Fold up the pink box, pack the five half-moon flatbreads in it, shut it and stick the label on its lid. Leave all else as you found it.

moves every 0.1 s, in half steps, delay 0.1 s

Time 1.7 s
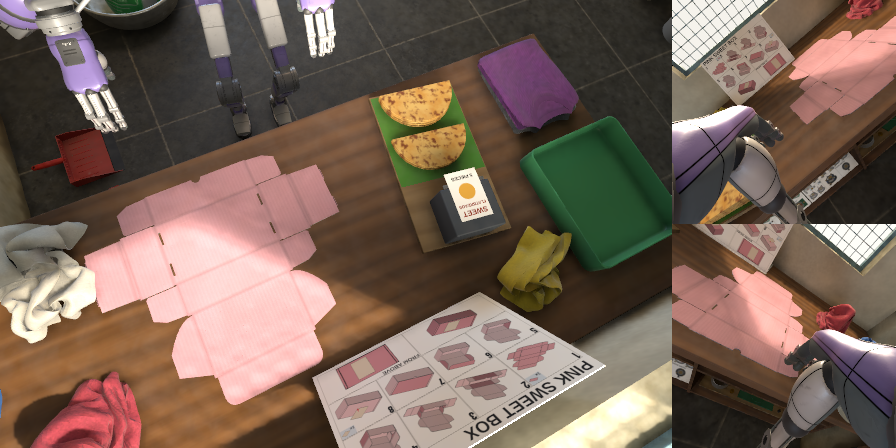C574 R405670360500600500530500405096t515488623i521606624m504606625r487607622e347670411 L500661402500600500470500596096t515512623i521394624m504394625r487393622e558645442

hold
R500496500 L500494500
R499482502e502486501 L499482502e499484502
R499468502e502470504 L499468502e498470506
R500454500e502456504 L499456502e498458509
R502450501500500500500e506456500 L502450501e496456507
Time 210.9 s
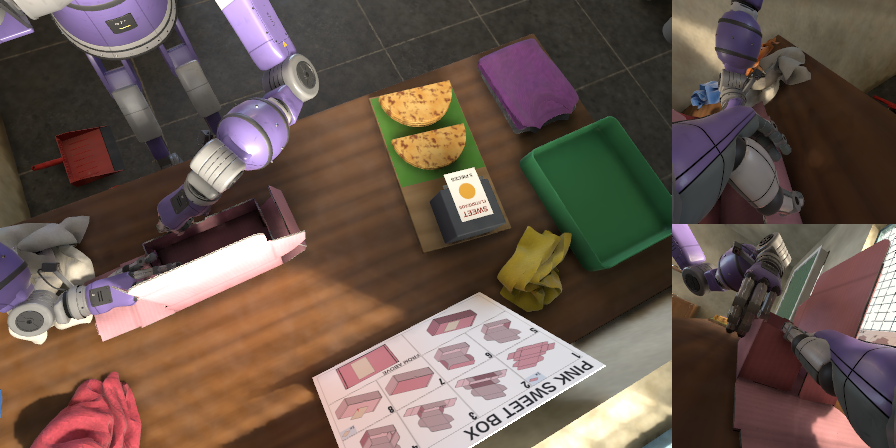C574 R423710278559574531576436507027t554604575i526640601m504654602r483643599e339650304 L439697308501600499589499545048t515484624i524422625m506421625r490459566e491674378

Rt505496503r498497504 L514498533478510489500i500496500
Rt505496503 L528480550475510489500
Rr498497504 L540458561482506493500t500501500
Rt506496503r498497503 L553444561492498501500e555478555
L564442552501488508500
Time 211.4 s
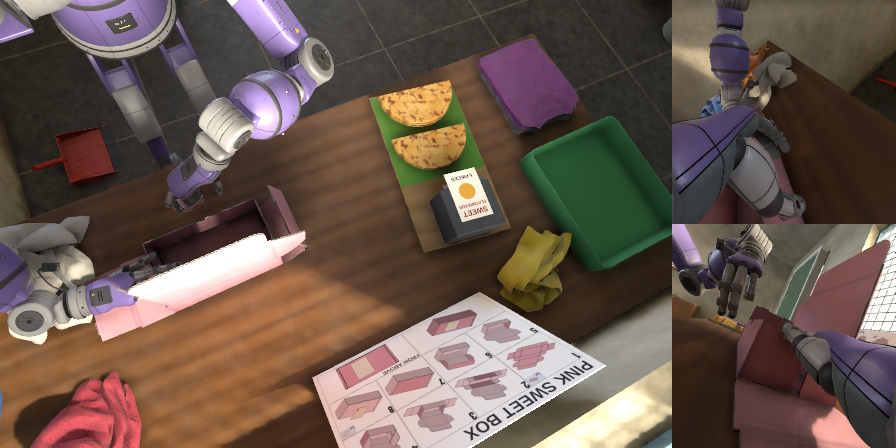C574 R424710278560574531576436507028t555604575i526640601m504654602r483645598e339650304 L448689320508598482591501541056t515489624i524418625m506418625r490459566e502674392

Rt505497502r498497503 L574448537503480515500
Rr498498502 L578460520502474520500
L579464512502470523500
L576466513502470523500
Rt504496504r498498503 L575468514503470521500
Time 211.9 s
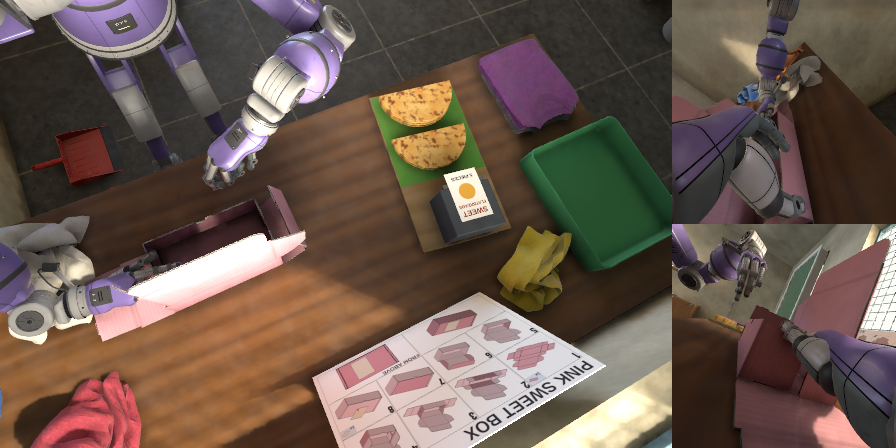C574 R424710278559574532577436507028t556604574i526641601m504654602r482644597e339650304 L468677327494598482577516561056t515489624i524418625m506418625r490459566e512669409

Rr498497504 L576470513503470521500
Rr498497504 L584484501496484523500
Rt504496503 L594502486490498523500
L593516472489512522500
Rt503496503r499497504 L587526464487522518500
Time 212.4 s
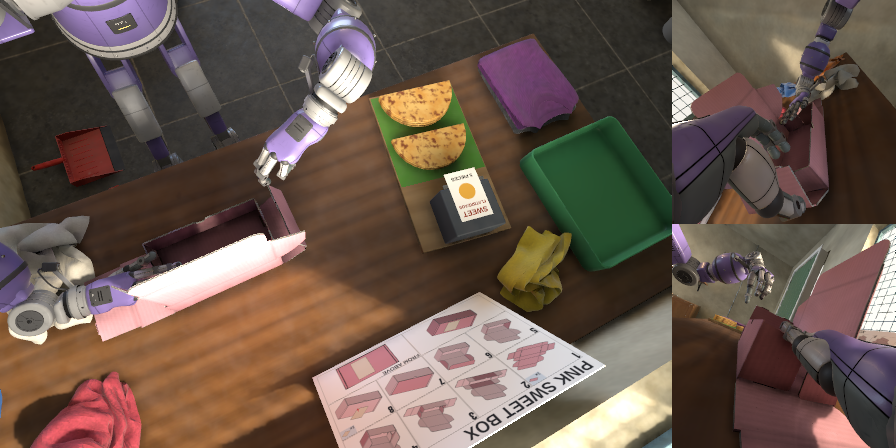C574 R424710278559574531576436507029t556603575i526641601m504654602r482646596e339650304 L491674326474594477566534567056t515489624i524418625m506418625r490459566e513668416

Rt503497503 L580532458486528517500
Rt505496502r499497503 L573538458485530514500
Rt506496502 L539546460489532509500
Rt503497502r498495506 L506548463496532505500
Rt499499503r498495506 L494532476500522500500
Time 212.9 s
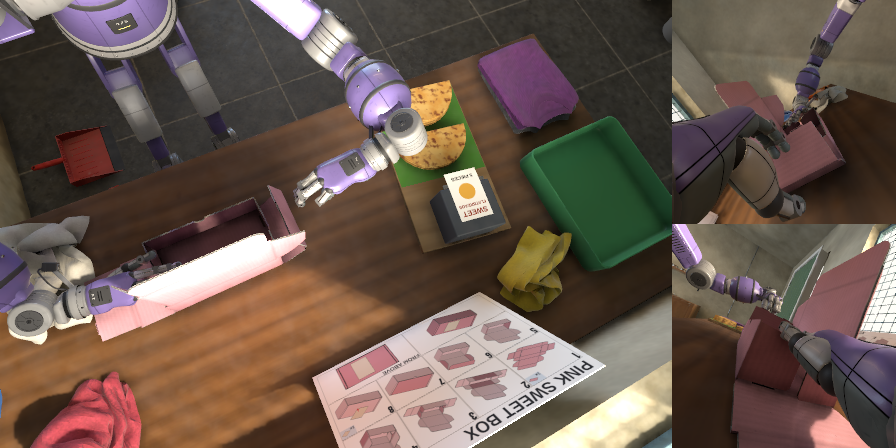C574 R424709278560574531576436507030t558602575i526641601m504654602r483647596e338650304 L504684316456587477576550542056t515489624i524418625m506418625r490459566e510666395

Rt497500503r498494506 L496514489
Rt498500502
Rt502499501
Rt502499501r498494505
Rr498495504 L497502497
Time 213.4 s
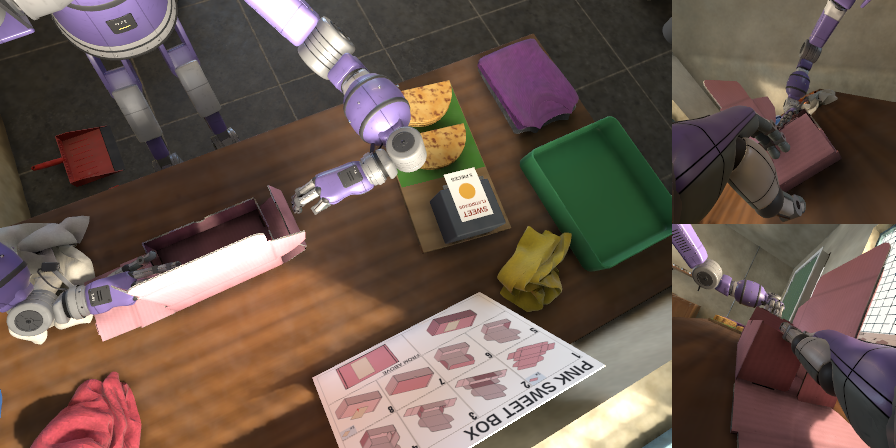C574 R424709278560574530576435508029t557603575i526641601m504654602r482646597e338650304 L504686315456587479578549539056t515489624i524418625m506418625r490459566e509665392

Rt501499501r498494505 L481500492
Rt502498501r498495503 L463498482
Rt502499501r499495504 L454496477
Rt500499501r499497501 L453492472
Rr499499500 L454492474
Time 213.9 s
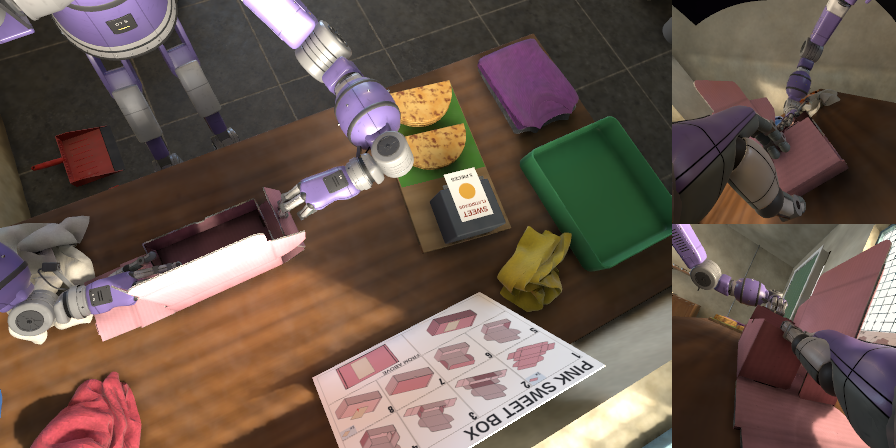C574 R423710278559574531576436507028t556604573i526641600m504654602r482643598e338650304 L494685310456587479578549539056t515489624i524418625m506418625r490459566e507667391

Rt502498502r499500499 L453496472e480514483
Rt500498503r499501499 L453504475501500498500
Rr499502498 L454510477502500494500
Rt501497504r499502498 L456518478505500488500
Rr500497504 L456524478507500485500
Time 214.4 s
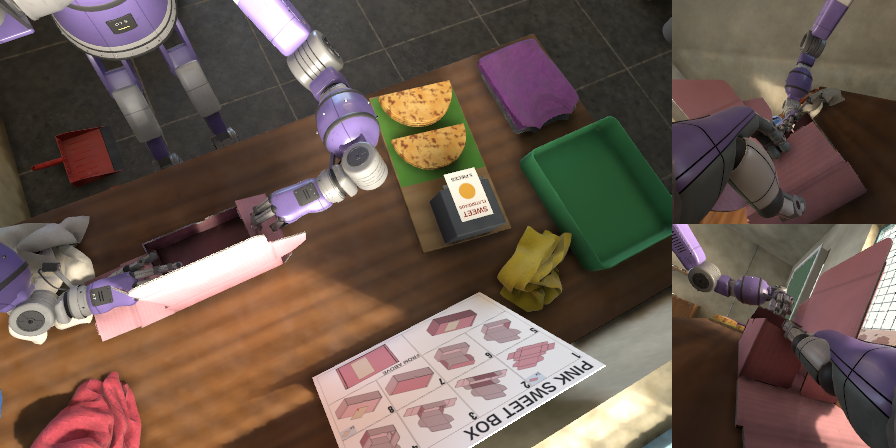C574 R423710278559574532577436506027t555605573i526641600m504654602r482646594e339650304 L482686304460590481580544540056t515489624i524418625m506418625r490459566e503670387

Rt501497505r500496506 L463532482510500479500
L475536486512500476500m500499501
Rt501497504r499499502 L488526492509500484500
Rt502497504r499497504 L495510496
Rr499496505
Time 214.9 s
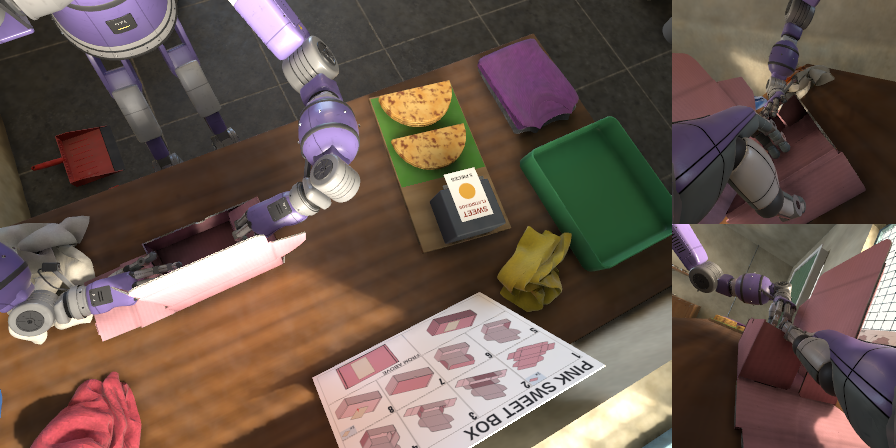C574 R424710278559574532577436507028t555604574i526641600m504654602r482646596e339650304 L476693301474596488586529543057t515489624i524418625m506417626r490459566e501669384

hold
Rt501497504
Rt502496504 Lt500499500i500501500
Rr499496505 L498508499504500493500t500496500i500502500m500502499
Rt502497503i500499500 L495518496507500485500t500492500i500504500m500504499r500500498
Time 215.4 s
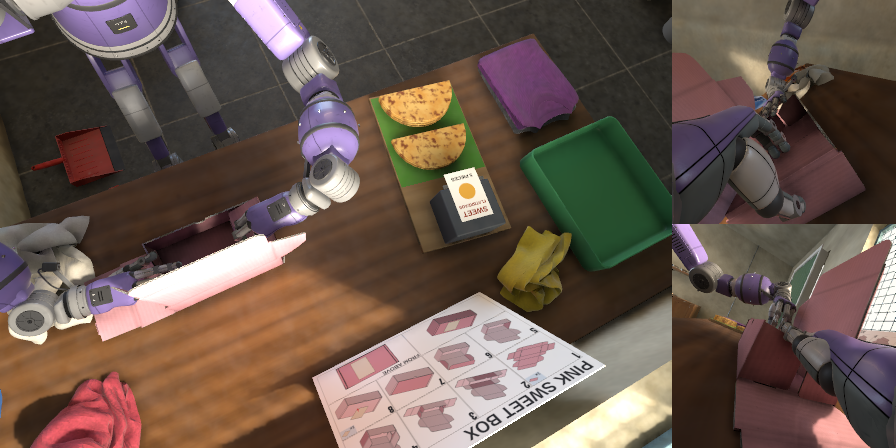C574 R424710278559574532576436507029t555603575i526641600m504654602r482645597e339650304 L476693301475596489586527543055t515488624i524418625m506417625r490459566e501669384

Rt501498503 L494524495510500479500r500500497
Rt504497502 L497526497512500476500t500493500i500504500m500504500
Rt503498502i501505494 L500520500510500482500t500493500m500503500r500500498
Rt502498502 Lt501494499i500503500m500504500
Lt501494499i500503500m500504500r500500499
